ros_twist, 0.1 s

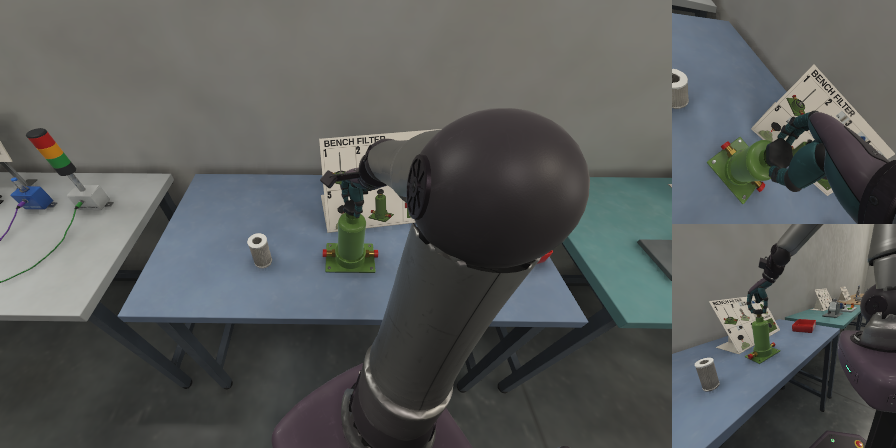R 475 -178 225, -1 -1 -100, 98 -18 -1, 42, tips 16 19 124, 24 76 125, 6 75 125, -10 42 56, -22 42 51. Base. Camera 12 116 742, 60 -32 -73, -47 -88 0

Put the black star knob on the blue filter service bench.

twist: {linear: {x: 0.004, y: 0.003, z: 0.002}, angular: {x: 0.03, y: -0.03, z: 1.60}}
gripper: {position: 0.027}
thumb: {thumb_x: 0.000, thumb_y: 0.000, thumb_z: 0.000}
index: {index_x: 0.000, index_y: 0.000, index_z: 0.000}
middle: {middle_x: 0.000, middle_y: 0.000, middle_z: 0.000}
ring: {ring_x: 0.000, ring_y: 0.000, ring_z: 0.000}
little: {little_x: 0.000, little_y: 0.000, little_z: 0.000}
cmd_vel: {linear: {x: 0.000, y: 0.000}, angular: {z: 0.00}}
